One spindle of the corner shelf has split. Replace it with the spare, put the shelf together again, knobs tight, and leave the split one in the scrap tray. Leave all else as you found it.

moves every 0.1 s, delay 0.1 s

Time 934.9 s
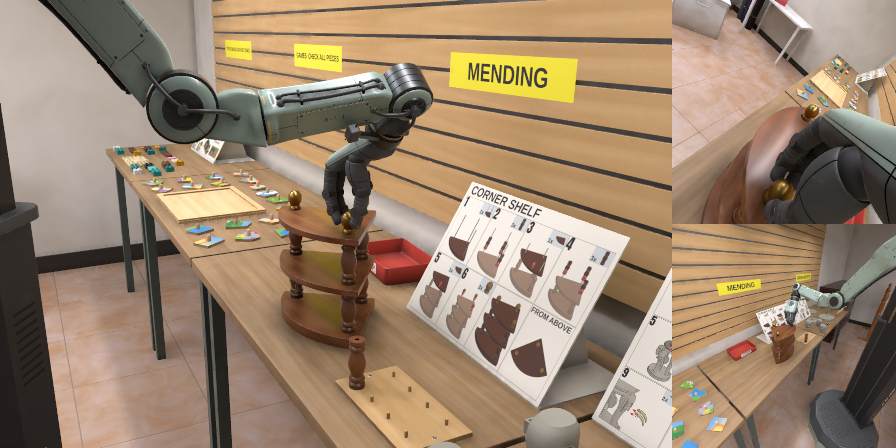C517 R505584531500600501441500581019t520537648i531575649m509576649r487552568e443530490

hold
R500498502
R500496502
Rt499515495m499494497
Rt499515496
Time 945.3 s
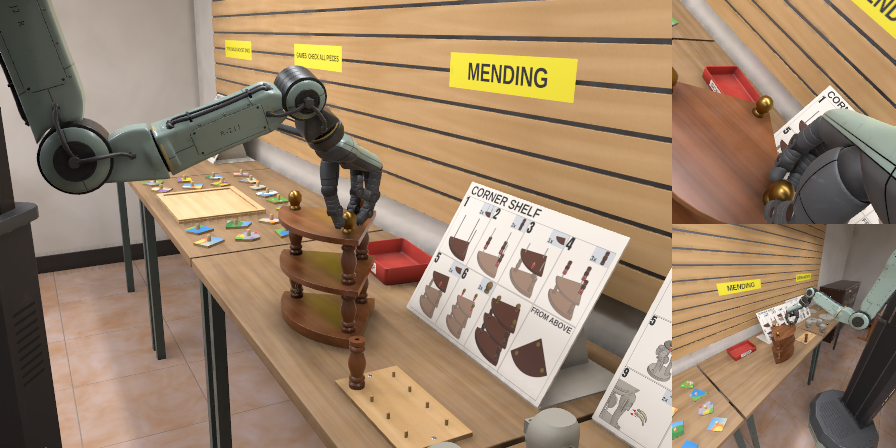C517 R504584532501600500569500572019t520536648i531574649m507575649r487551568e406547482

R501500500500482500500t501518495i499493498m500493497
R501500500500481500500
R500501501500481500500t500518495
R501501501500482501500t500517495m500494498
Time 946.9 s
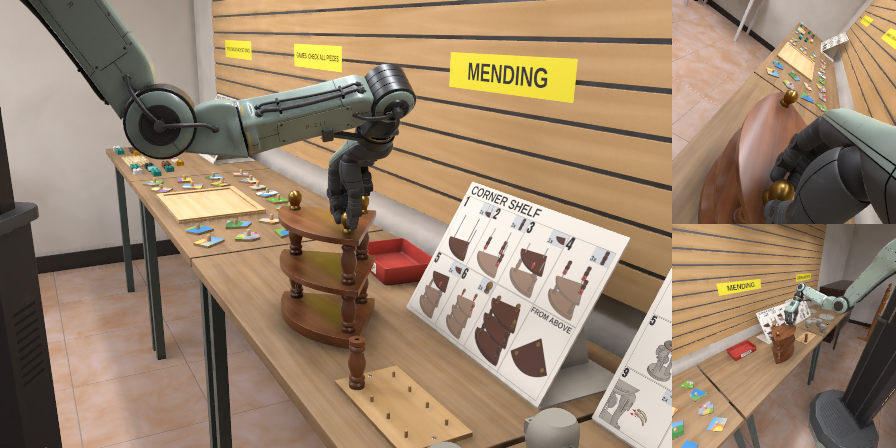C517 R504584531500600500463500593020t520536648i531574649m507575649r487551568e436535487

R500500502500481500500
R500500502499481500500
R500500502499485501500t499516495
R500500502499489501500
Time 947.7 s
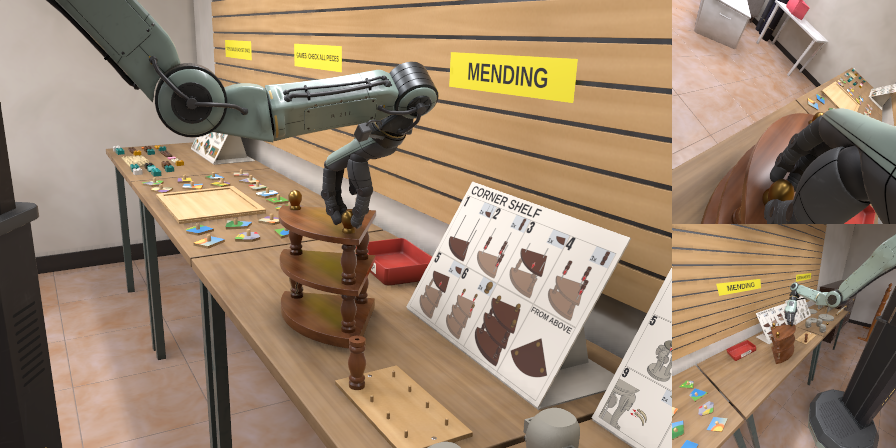C517 R505584532500600500432500573019t520537648i531574650m507576650r487551568e446528491

Rt499515495
Rt499514496
Rt499513497i499494499m500495498
R500499500t500506498i500498499m500498499
R500501500t500501500i500501500m500501500
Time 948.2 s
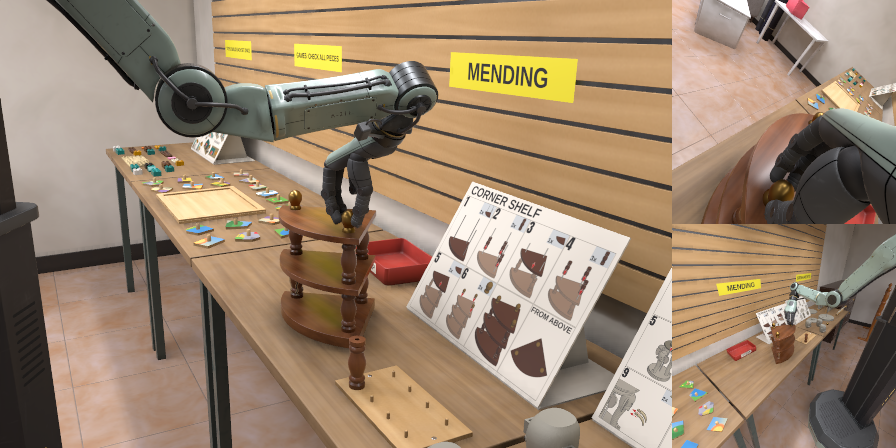C517 R505584532500600500432500574020t519536648i531574650m507576650r487551568e446528491

Rt500500499
R500501501t499500500i500501500m500501500
R500501502500506500500t499500500i500501500m500501500
R500501501500514500500t499499500i500502500m500502500
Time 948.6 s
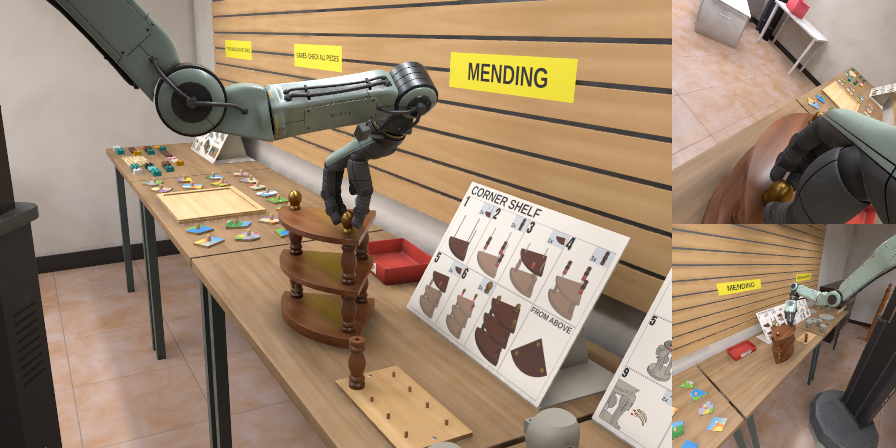C517 R505584532500600500432500574023t520534648i531576650m508577650r487551568e446528491

R499501500500523500500t500496500i500507500m500506500r500499502
R499500500500532500500t500491499i500510500m500509500r500498506
R499500499500536500500t500489500i500510500m500509500r500499506
R499500500501537500500t500494500r500499507
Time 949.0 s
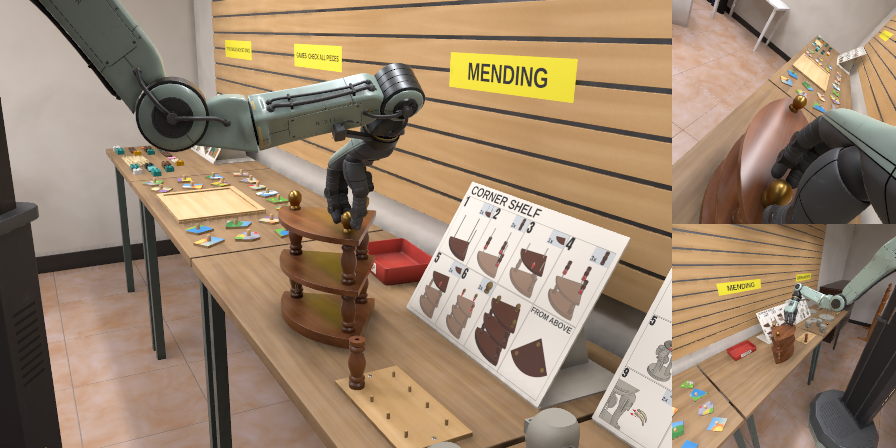C517 R505584532499600500461500592034t520530648i531582650m508583650r487550570e438534488

R499500500501538499500r500499506
R499500500500537499500t500501500m501501500r500499505
R499501500500537500500
R500501499500537499500
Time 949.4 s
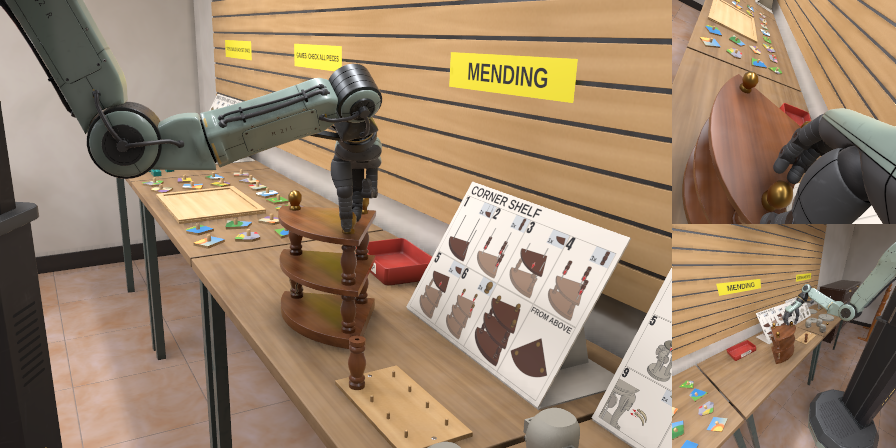C517 R504584532499600500518500598046t519523648i531588650m508588650r487549578e422542484

R500500499500536499500
R500500500500534499500
R500501501499532499500
R499501501499531500500
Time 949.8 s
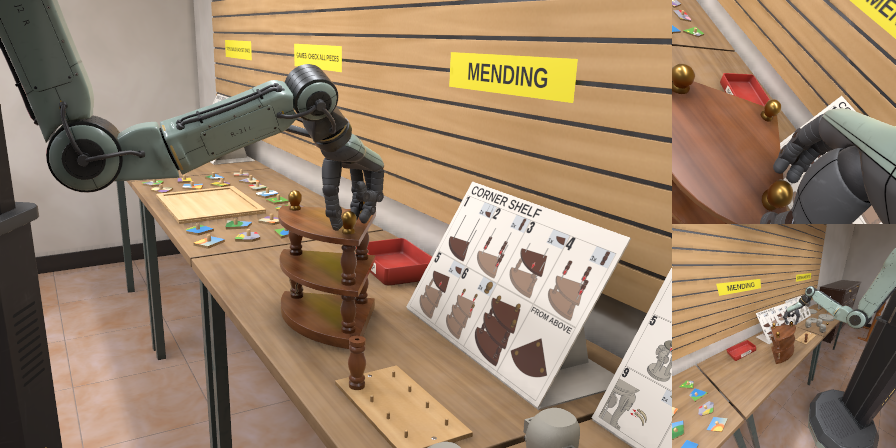C517 R505584532499600501567500574045t519524648i531588650m509588650r487549579e408547483

R499500500499530500500
R500500500499530499500
R500501501499530499500
R500500501499530499500
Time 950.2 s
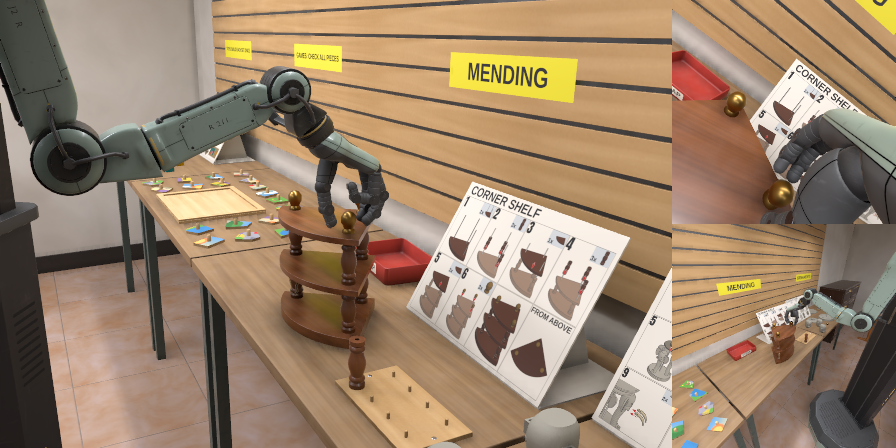C517 R504584532499600501594500535045t519524648i531588650m509588650r487549579e402548483

R500500500499530500500
R500500500500531500500
R500501500499532500500
R500501500499534500500
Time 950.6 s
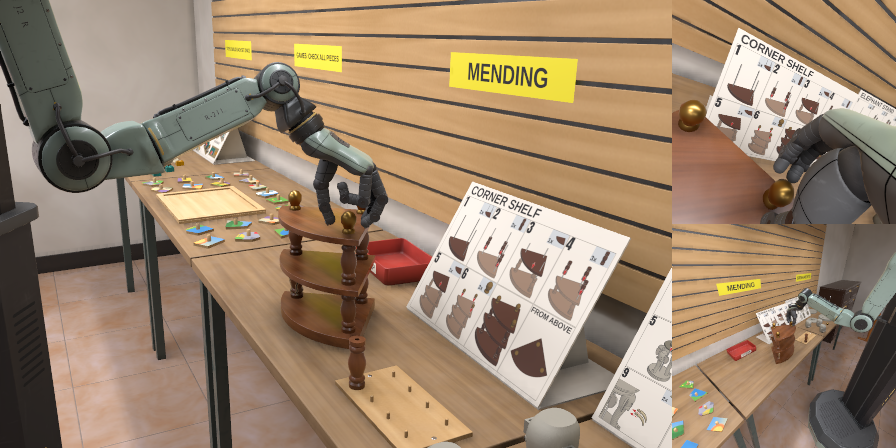C517 R504584532500600501599500488045t519524648i531588650m509588650r487549579e402547487

R501500501499536501500
R501500501499537501500
R500500501499537501500
R500500501499536501500
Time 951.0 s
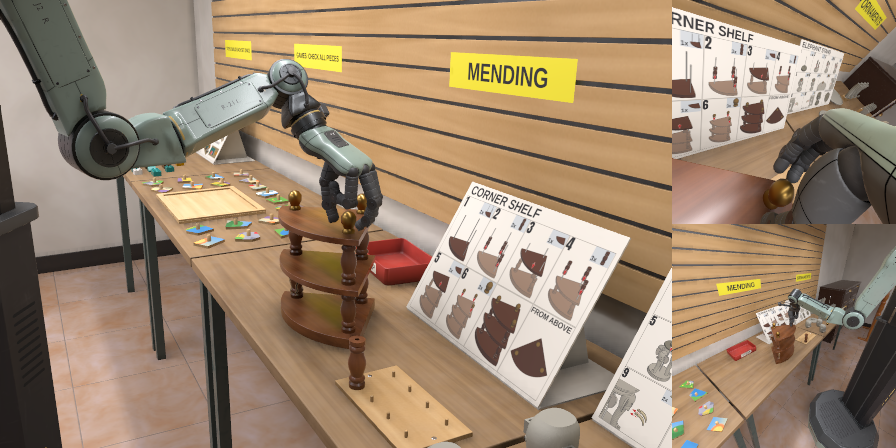C517 R505584532501600501579500438045t519524648i531588650m509588650r487549579e411544496

R500499500499530501500
R500499500499522501500
R500499500499512501500
hold
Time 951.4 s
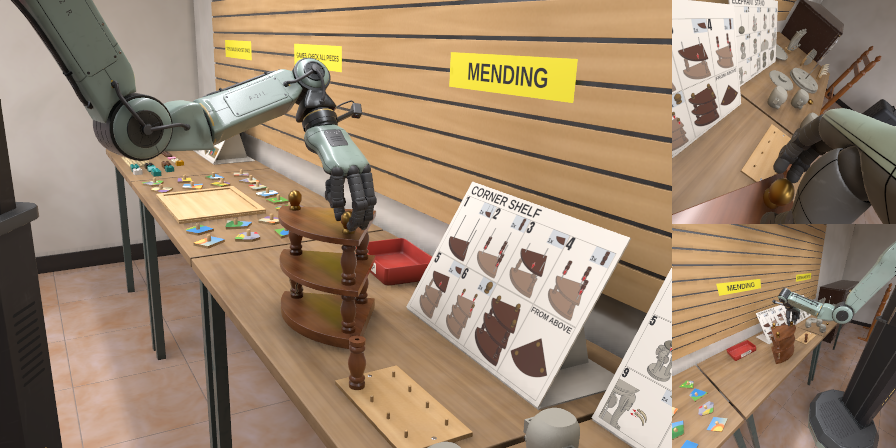C517 R505584532501600500543500410045t519524648i531588650m509588650r487549579e421539505

R500500499
hold
R500500500500500500500t500501500i500499500m500499500
R500500500t500505500i500496500m500495500
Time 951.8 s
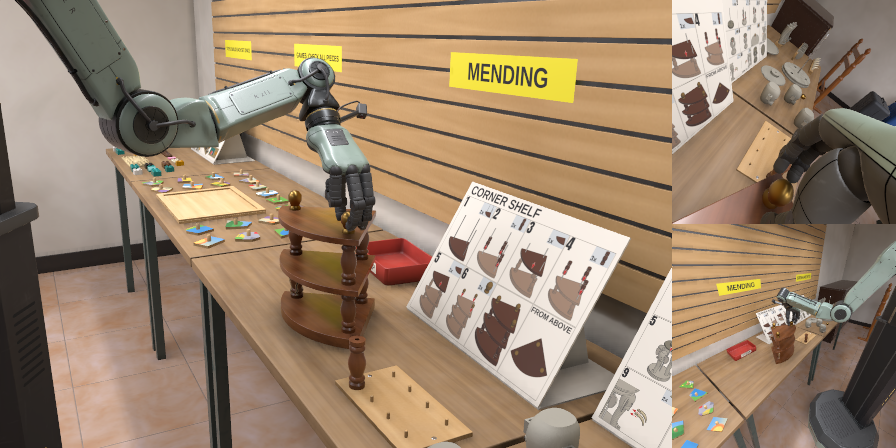C517 R505584532500600500540499408045t519524648i531588650m509588650r487549579e422538505

R500500499t500508500i500492500m500492500
Rt500510500i500490500m500490500
R500500499t500502500i499499500m500498500
Rt502518495i499492498m499491497r500500498
